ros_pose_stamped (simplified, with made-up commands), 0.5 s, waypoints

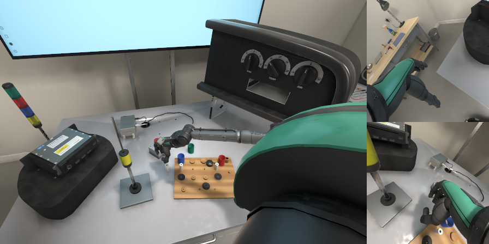R 506 -310 887, 2 31 -95, 99 -10 -1, 19, tips 16 22 106, 17 69 107, 6 44 74, -10 40 66, -22 39 59. L 449 280 1018, -1 0 -100, -82 -57 1, 96, tips 15 12 123, 21 -106 124, 4 -106 125, -13 -107 122, -28 -104 102. Base. Head -42 38. Camera 67 -58 1487, 58 -53 -62, -67 -74 0
right_pose: {position: {x: 0.5060, y: -0.3100, z: 0.8871}, orientation: {x: -0.734, y: -0.660, z: -0.113, w: 0.110}}
right_gripper: {position: 0.0189}
right_thumb: {thumb_x: 0.0164, thumb_y: 0.0223, thumb_z: 0.1063}
right_index: {index_x: 0.0173, index_y: 0.0686, index_z: 0.1075}
right_middle: {middle_x: 0.0061, middle_y: 0.0437, middle_z: 0.0743}
right_ring: {ring_x: -0.0098, ring_y: 0.0402, ring_z: 0.0659}
right_little: {little_x: -0.0216, little_y: 0.0394, little_z: 0.0590}
left_pose: {position: {x: 0.4490, y: 0.2799, z: 1.0178}, orientation: {x: 0.886, y: -0.463, z: -0.006, w: 0.002}}
left_gripper: {position: 0.0960}
left_thumb: {thumb_x: 0.0151, thumb_y: 0.0120, thumb_z: 0.1231}
left_index: {index_x: 0.0211, index_y: -0.1057, index_z: 0.1242}
left_middle: {middle_x: 0.0040, middle_y: -0.1062, middle_z: 0.1253}
left_ring: {ring_x: -0.0125, ring_y: -0.1069, ring_z: 0.1215}
left_little: {little_x: -0.0281, little_y: -0.1044, little_z: 0.1022}
base: {forward: 0.0000, left: 0.0000, turn_left: 0.000}
head: {pan: -0.732, tilt: 0.661}

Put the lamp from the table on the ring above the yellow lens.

right_pose: {position: {x: 0.5041, y: -0.3574, z: 0.8303}, orientation: {x: -0.724, y: -0.672, z: -0.112, w: 0.109}}
right_gripper: {position: 0.0156}
right_thumb: {thumb_x: 0.0176, thumb_y: 0.0254, thumb_z: 0.1069}
right_index: {index_x: 0.0173, index_y: 0.0681, index_z: 0.1080}
right_middle: {middle_x: 0.0062, middle_y: 0.0435, middle_z: 0.0744}
right_ring: {ring_x: -0.0100, ring_y: 0.0402, ring_z: 0.0660}
right_little: {little_x: -0.0210, little_y: 0.0394, little_z: 0.0597}
left_pose: {position: {x: 0.4492, y: 0.2800, z: 1.0177}, orientation: {x: 0.887, y: -0.463, z: -0.006, w: 0.002}}
base: {forward: 0.0000, left: -0.0002, turn_left: 0.000}
